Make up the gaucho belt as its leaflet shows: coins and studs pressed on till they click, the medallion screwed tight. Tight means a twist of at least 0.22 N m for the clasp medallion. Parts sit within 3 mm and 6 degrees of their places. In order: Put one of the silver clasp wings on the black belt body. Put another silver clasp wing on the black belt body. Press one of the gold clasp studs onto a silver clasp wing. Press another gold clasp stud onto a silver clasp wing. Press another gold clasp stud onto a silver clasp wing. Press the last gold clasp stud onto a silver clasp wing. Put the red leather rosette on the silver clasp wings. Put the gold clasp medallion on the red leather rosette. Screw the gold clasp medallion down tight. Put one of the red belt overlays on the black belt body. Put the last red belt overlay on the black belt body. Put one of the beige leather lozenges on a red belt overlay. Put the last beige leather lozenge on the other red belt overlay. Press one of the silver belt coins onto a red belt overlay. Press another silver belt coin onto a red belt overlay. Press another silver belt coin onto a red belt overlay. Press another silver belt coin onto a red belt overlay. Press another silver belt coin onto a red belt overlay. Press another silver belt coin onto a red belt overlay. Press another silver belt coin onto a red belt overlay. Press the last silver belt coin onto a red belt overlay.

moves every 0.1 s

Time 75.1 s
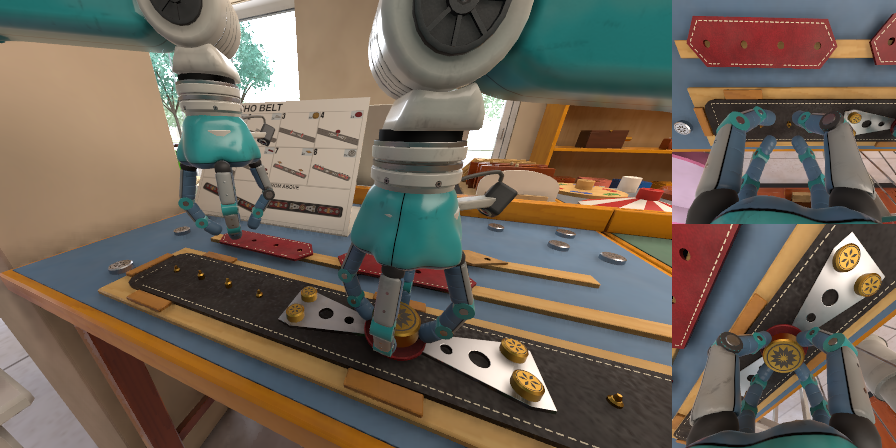C522 R512541288500600500446500416039t500473623i527500623m500526623r474500623e584490279 L465528316500600500591500541030t500522623i522500623m500478623r478500624e394471300

R500499499500553500500i495499499r506499498
R500499499500553500500i495499499r506499499
R500499499500553500500i496499499r506499499
R500499498500553500500t500505498i496499499r506499498
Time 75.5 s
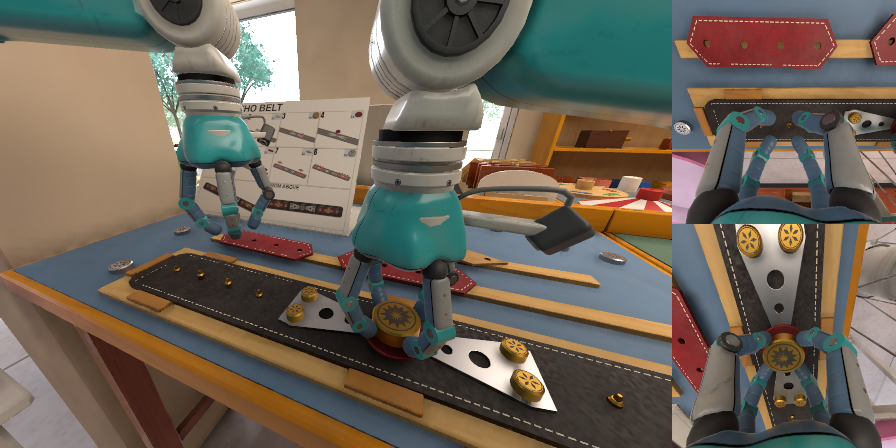C522 R512541288500600500402500478039t500473623i527500623m500526623r474500623e583494278 L465528316500600500591500541030t500522623i522500623m500478623r478500624e394471300

R500499498500553500500i496499499r506499498
R500499498500553500500i496499499r506499498e499506498
R500499498500553500500t500504499i496499499r506499498e501496501
R500499498500552500500i496499499r506499498
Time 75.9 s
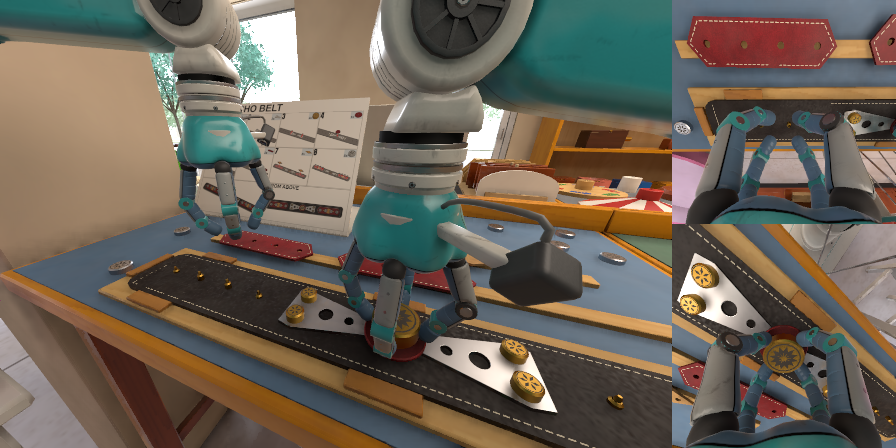C522 R512541288500600500410500544039t500473623i527500623m500526623r474500623e583496278 L465528316500600500591500541030t500522623i522500623m500478623r478500624e394471300

R500498498500553500500i496499499r506499498
R499498498500553500500i496499499r506499499e499500500
R499498499500553500500i496499499r506499498e500494501
R499498499500553500500i496499499r506499498
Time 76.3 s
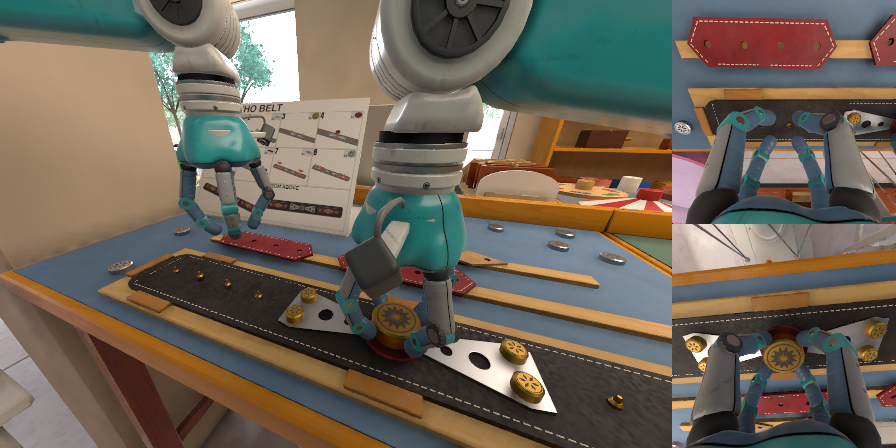C522 R512541288500600500477500597039t500473623i527500623m500526623r474500623e583496278 L465528316500600500591500541030t500522623i522500623m500478623r478500624e394471300

R499498499500553500500i496499499r507499498e500504499
R499498499500552500500i496499499r506499498e502497501
R498498500500552500500i496499499r506499498
R498498500501553500500i496499499r506499498e500504499
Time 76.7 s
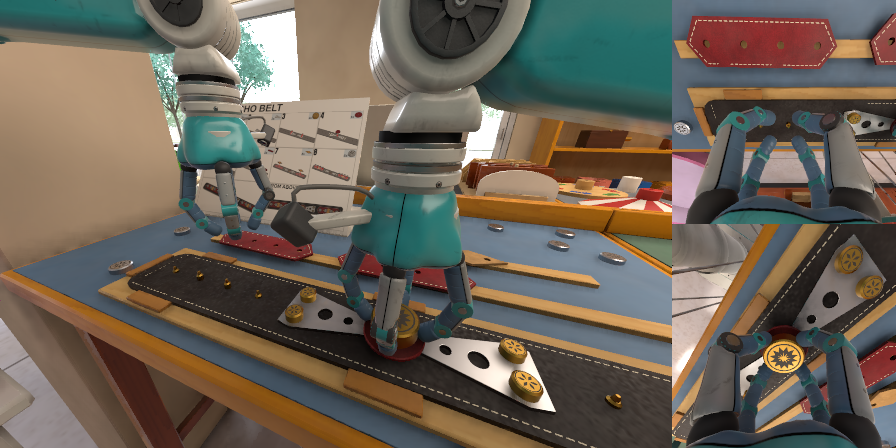C522 R512541288500600499543501590039t500473623i527500623m500526623r474500623e583496278 L465528316500600500591500541030t500522623i522500623m500478623r478500624e394471300

R499498499501553500500i496499499r506499498
R499498499500553500500i496499499r506499498
R499498500500550500500i496499499r506499498
R499498500500532500500i496499499r506499498
